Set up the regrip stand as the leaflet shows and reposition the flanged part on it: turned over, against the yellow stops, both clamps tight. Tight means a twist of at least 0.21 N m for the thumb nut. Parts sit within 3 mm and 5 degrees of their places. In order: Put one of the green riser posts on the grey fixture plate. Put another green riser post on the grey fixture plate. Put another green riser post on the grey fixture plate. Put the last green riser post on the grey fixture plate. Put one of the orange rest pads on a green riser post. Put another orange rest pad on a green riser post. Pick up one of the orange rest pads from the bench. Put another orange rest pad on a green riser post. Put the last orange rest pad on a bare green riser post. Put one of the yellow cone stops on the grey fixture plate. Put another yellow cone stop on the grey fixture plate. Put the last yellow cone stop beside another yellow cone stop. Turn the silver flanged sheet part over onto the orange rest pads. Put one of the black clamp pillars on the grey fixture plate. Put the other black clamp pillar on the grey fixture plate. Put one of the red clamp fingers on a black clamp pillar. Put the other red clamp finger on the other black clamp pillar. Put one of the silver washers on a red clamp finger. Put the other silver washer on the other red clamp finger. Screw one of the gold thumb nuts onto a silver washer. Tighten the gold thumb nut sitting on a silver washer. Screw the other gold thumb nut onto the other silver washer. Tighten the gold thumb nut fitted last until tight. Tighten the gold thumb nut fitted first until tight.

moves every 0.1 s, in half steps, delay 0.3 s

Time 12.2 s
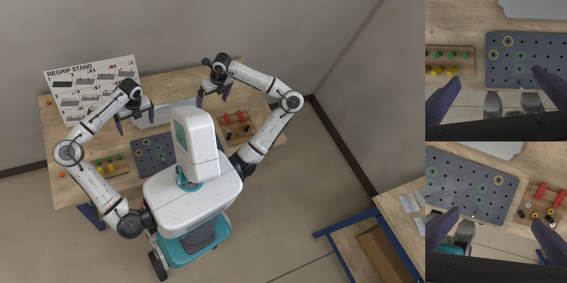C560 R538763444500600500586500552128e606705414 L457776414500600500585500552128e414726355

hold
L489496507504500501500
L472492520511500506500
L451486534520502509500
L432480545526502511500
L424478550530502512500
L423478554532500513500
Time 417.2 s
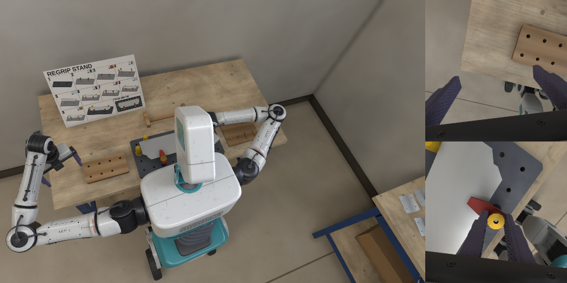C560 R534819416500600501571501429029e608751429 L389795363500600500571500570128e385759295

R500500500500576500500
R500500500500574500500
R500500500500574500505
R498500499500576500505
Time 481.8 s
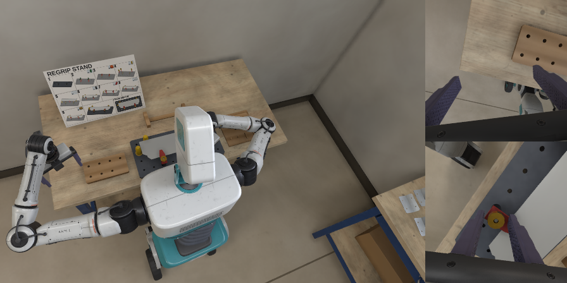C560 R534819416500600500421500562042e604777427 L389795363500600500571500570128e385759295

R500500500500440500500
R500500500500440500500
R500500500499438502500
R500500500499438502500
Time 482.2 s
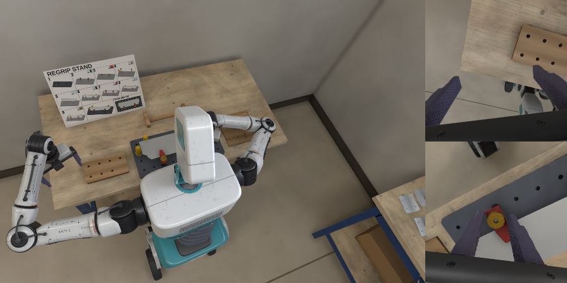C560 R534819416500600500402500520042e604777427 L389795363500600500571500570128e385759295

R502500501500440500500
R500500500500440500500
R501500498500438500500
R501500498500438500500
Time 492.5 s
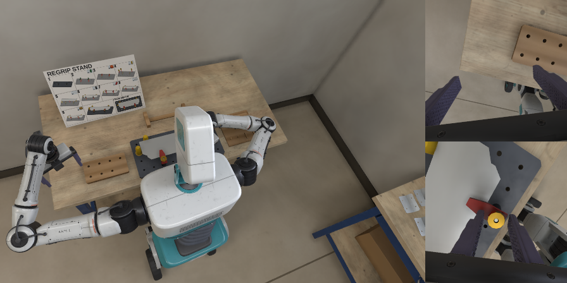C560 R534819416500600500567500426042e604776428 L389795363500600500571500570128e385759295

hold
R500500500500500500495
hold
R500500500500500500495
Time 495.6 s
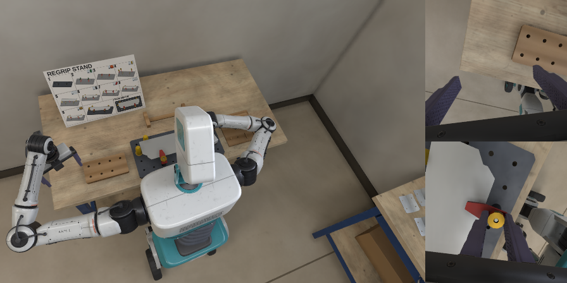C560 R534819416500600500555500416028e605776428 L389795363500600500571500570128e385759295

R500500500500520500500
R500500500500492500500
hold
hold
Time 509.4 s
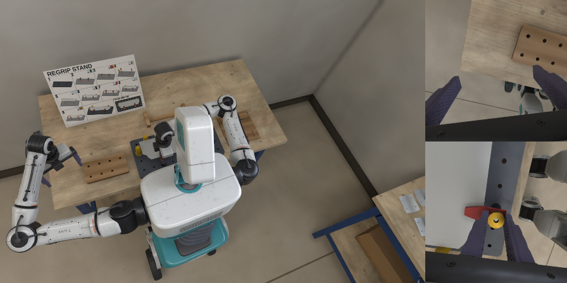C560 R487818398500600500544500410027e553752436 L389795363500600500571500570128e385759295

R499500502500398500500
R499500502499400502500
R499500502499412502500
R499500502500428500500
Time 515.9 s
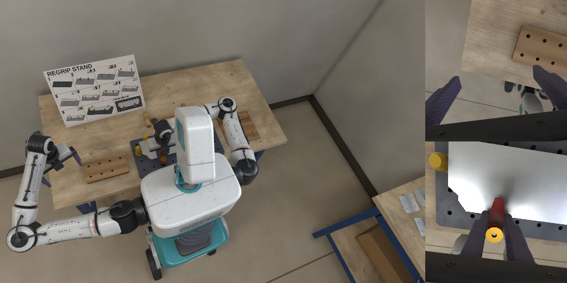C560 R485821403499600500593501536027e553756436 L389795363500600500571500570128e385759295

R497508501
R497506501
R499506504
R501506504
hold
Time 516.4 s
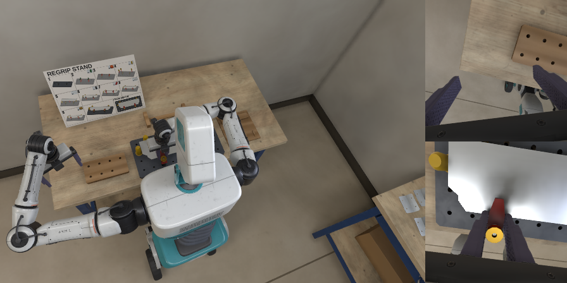C560 R485821403499600500593501536027e553756436 L389795363500600500571500570128e385759295

R503506503
hold
R505508504
R506508502
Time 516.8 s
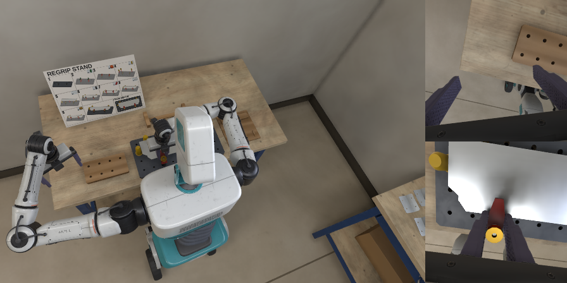C560 R485822403499600499593501536027e554756436 L389795363500600500571500570128e385759295

R506508500
hold
R507508498
R508508496
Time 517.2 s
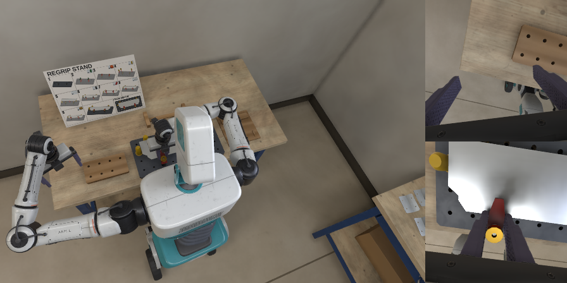C560 R485821403498600499593502536027e554756436 L389795363500600500571500570128e385759295

R506508496
R504508495
R502508494
hold
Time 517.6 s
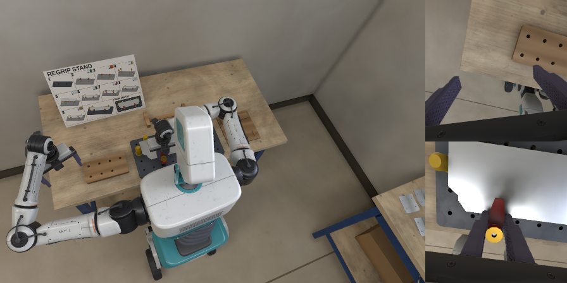C560 R486821403498600500594502535027e554756436 L389795363500600500571500570128e385759295

R500508494
R498508493
R497506495
R497506497
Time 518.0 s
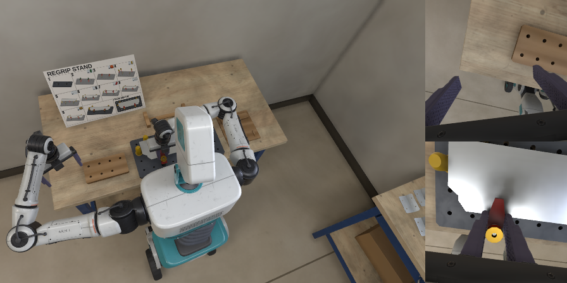C560 R485821403499600500594501535027e553756436 L389795363500600500571500570128e385759295

hold
R496508499
R497506501
hold
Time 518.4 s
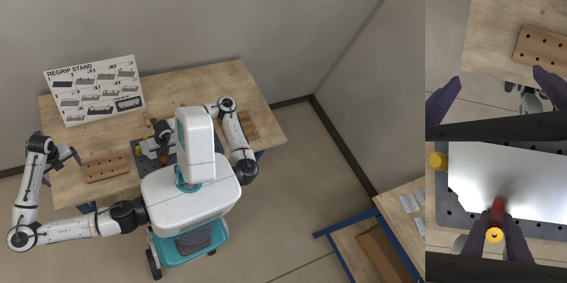C560 R485821403499600500593500536027e553756436 L389795363500600500571500570128e385759295

R499506504
R501506504
R503508505
hold
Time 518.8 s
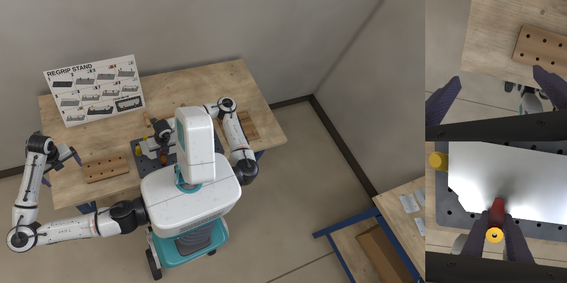C560 R485822403499600500593501536027e553756436 L389795363500600500571500570128e385759295

R505506504
R507506504
R507508504
R508508503
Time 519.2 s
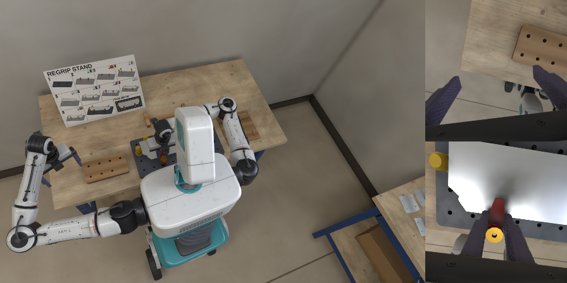C560 R485822403499600499593502536027e554756436 L389795363500600500571500570128e385759295

R508508501
R509508499
R507508498
R504508499
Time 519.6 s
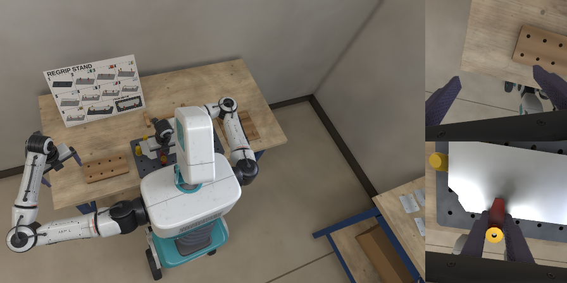C560 R485821403498600500593502535027e554756436 L389795363500600500571500570128e385759295

R505508497
R503508497
R503508499
R504508499
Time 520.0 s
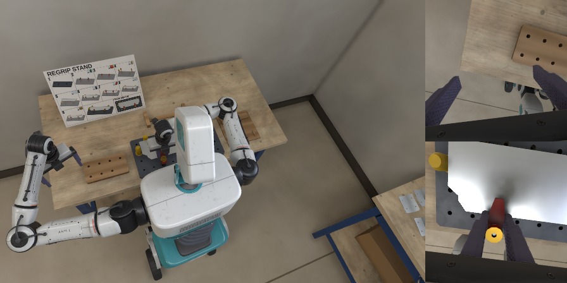C560 R486821403498600500594502535027e554756436 L389795363500600500571500570128e385759295

R503508497
R503508499499502497500
R503508499499504497500
R503508499500500500500
R501508496500494500500
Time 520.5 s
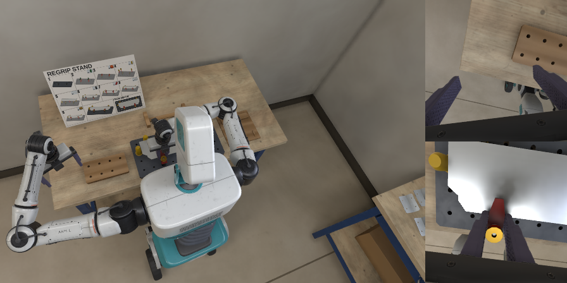C560 R486821403498600500594502535027e554756436 L389795363500600500571500570128e385759295

R501508498500492500500
R503506499501498498500
R503506499500506500500
R503508497500508500500
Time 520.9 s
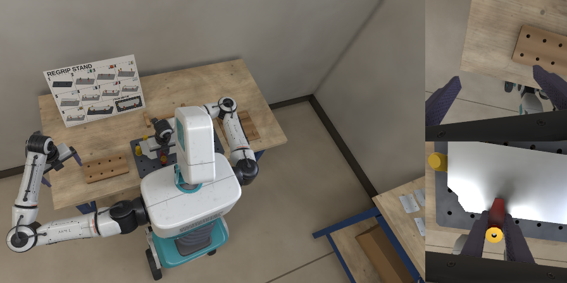C560 R486821403499600500593501536027e554756436 L389795363500600500571500570128e385759295

R501508496498502499500
R501508498499494497500
R501508496501492498500
R501506496500498500500
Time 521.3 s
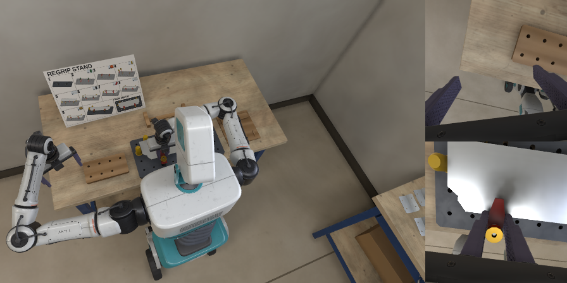C560 R486821403498600500594501534027e554756436 L389795363500600500571500570128e385759295

R501506496500504500500
R499508496498506499500
hold
R499508497500498500500
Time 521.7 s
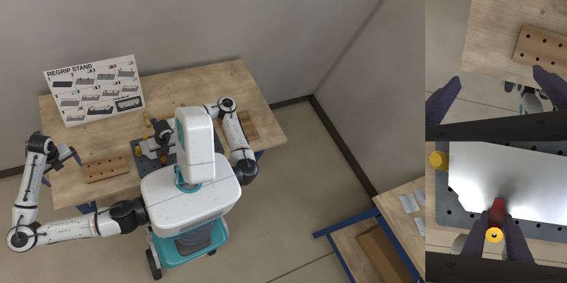C560 R485821403499600500593501537027e553756436 L389795363500600500571500570128e385759295

R499506497499494502500
hold
R499506497500502500500
R500508500500506500500
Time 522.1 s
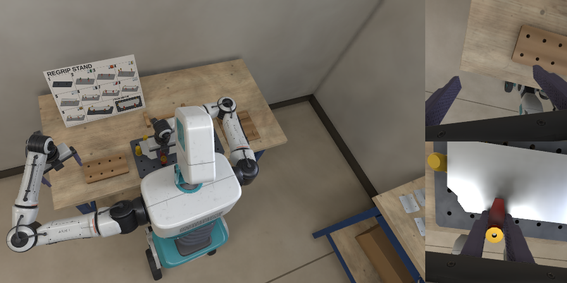C560 R485821403500600500594500535027e553756436 L389795363500600500571500570128e385759295

hold
R503506499500500500500
R502506501500494500500
hold
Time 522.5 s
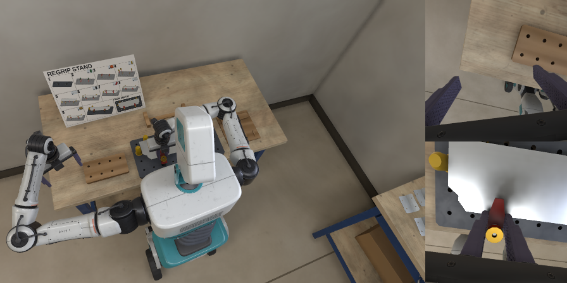C560 R485821403499600500594501535027e553756436 L389795363500600500571500570128e385759295

R503508499500500500500
R504508499500506500500
R505508497501506498500
R505508497501500498500
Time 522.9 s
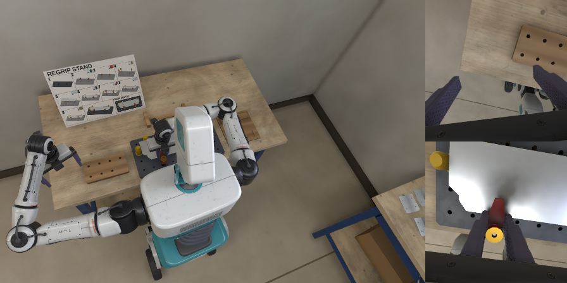C560 R485822403499600500593501537027e553756436 L389795363500600500571500570128e385759295

R503508497499494497500
R501508496499494497500
R502508494500498500500
R501506496500504500500
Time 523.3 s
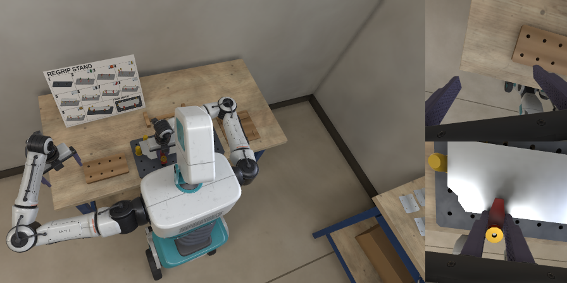C560 R485821403499600500594501534027e554756436 L389795363500600500571500570128e385759295

R501508496498506499500
hold
R499506497500496500500
R498508499500492500500
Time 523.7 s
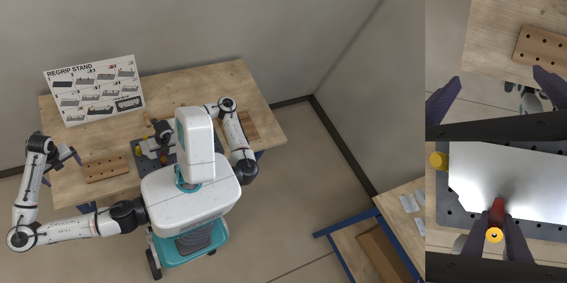C560 R485821403499600500593501536027e553756436 L389795363500600500571500570128e385759295

R498508499500496500500
R500506500500504500500
R501506503500508500500
R503506503
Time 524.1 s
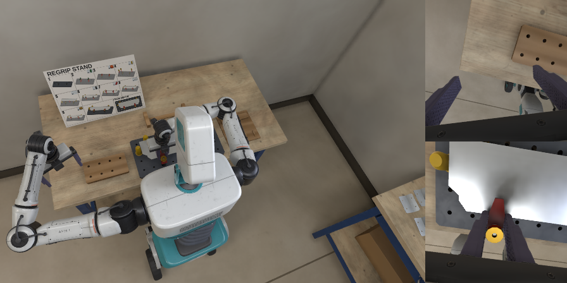C560 R485821403499600500593501537027e553756436 L389795363500600500571500570128e385759295

R503508503500498500500
R503508503500494500500
hold
R506506502501502498500
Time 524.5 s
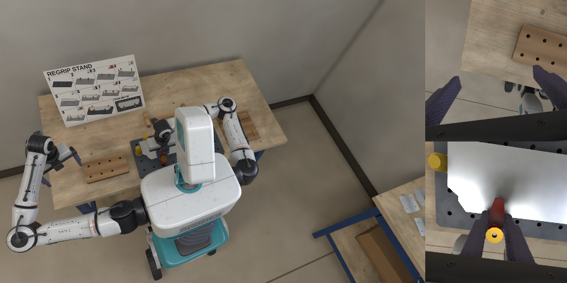C560 R485822403499600500594501535027e553756436 L389795363500600500571500570128e385759295

R504504501501504498500
R504506501
R502508501498502499500
hold
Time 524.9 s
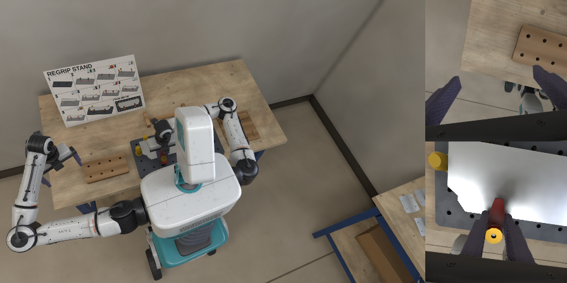C560 R486822403499600500593501536027e554756436 L389795363500600500571500570128e385759295

R502508501
R502508501500500500500
hold
hold
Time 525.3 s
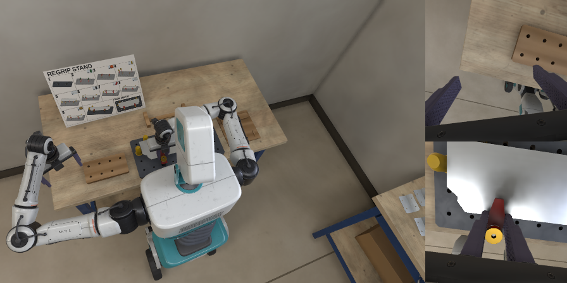C560 R486822403499600500594501535027e554756436 L389795363500600500571500570128e385759295

R502508501503500499500
hold
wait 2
R502506501
hold
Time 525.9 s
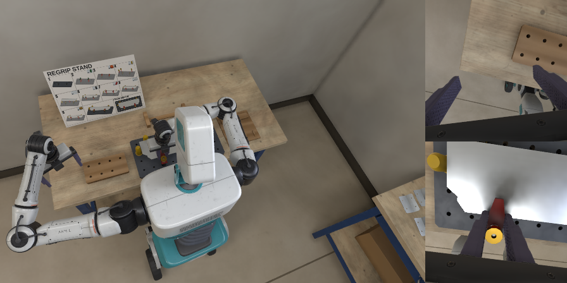C560 R486822403499600501594501535027e553756436 L389795363500600500571500570128e385759295

hold
R502508501
hold
R503508499
R503506499
R500506500
hold
R499508502
hold
R501506503
R503506505
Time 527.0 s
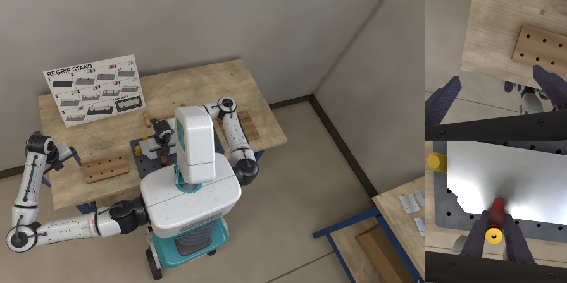C560 R486822403499600501594501535027e553756436 L389795363500600500571500570128e385759295

R503508503500500500500
hold
R505506504
R506506502
R506508500
hold
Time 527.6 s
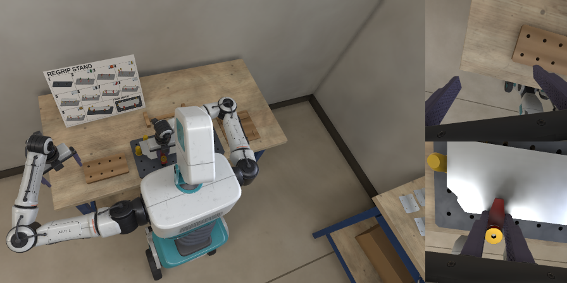C560 R486822403499600501594501535027e554756436 L389795363500600500571500570128e385759295

R505508497
hold
R504508495
hold
R501508496
R499508497
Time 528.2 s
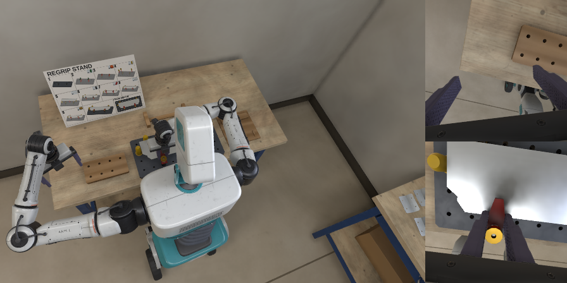C560 R486822403498600501594501535027e554756436 L389795363500600500571500570128e385759295

hold
R497506497
R496506499
R497506503
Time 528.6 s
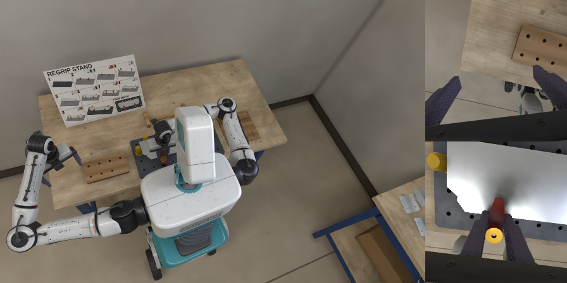C560 R486822403499600501594500535027e553756436 L389795363500600500571500570128e385759295

hold
hold
R500506506
R499508508
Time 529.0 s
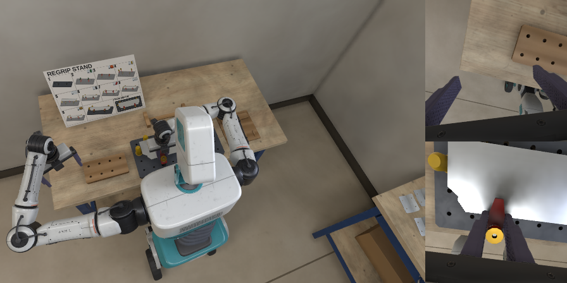C560 R485822403499600501594501535027e553756436 L389795363500600500571500570128e385759295

R502506507
R504506508
R506506508
R508508507
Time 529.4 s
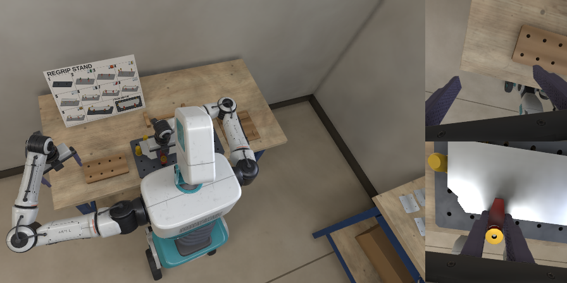C560 R485822403499600500594501535027e553756436 L389795363500600500571500570128e385759295

hold
hold
R509508503
hold
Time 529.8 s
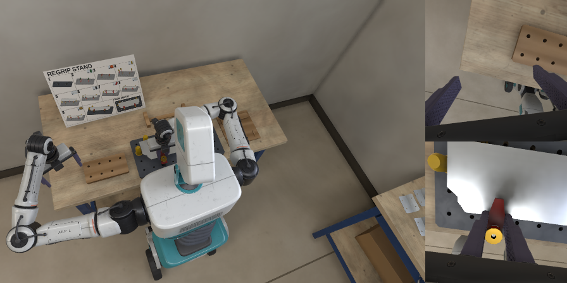C560 R486822403498600500594502535027e554756436 L389795363500600500571500570128e385759295

R508508501
R509508499
hold
R508508496
R506508496
R504508495
R503508497
